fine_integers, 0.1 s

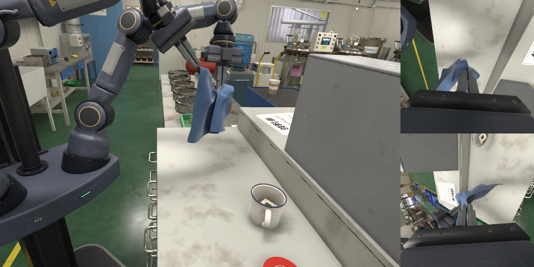R 416 303 365, 37 53 -76, -44 -63 -64, 2. L 429 436 279, 12 -17 -98, 67 74 -4, 3. Camera 790 -213 456, -50 75 -43, 82 57 6
41578,30290,36507,-23470,7351,-2696,193,42923,43631,27920,10608,27633,-1716,317

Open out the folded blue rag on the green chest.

41582,30278,36515,-23462,7360,-2702,84,42906,43616,27900,10606,27640,-1711,528
